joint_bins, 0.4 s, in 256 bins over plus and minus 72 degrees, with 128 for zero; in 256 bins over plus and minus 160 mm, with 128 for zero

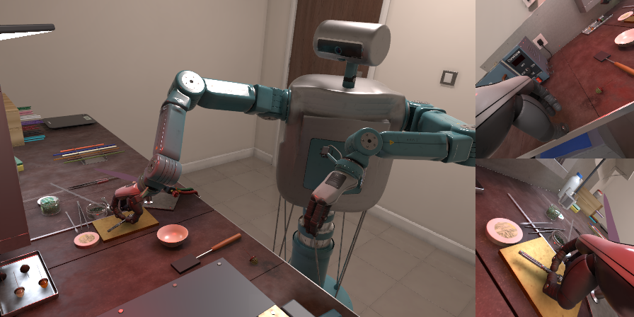R joints -53 120 27 81 77 -82 139, 442 -612 13, 1 -10 -99, -46 -89 9, 0, tips 19 37 106, 22 53 107, 6 44 63. L joints 103 7 -91 89 60 -60 59, 537 -116 123, 5 -11 -99, -82 56 -10, 25, tips 15 -27 124, 21 -66 125, 4 -67 126. Torso joints 256. Camera 1238 -266 569, -92 -6 -39, -9 99 7

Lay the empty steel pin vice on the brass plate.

127 128 128 127 128 129 128 2 128 128 128 128 128 128 128 128 128 132 144 130 145 129 119 130 67 128 128 128 128 128 128 128 128 128 128
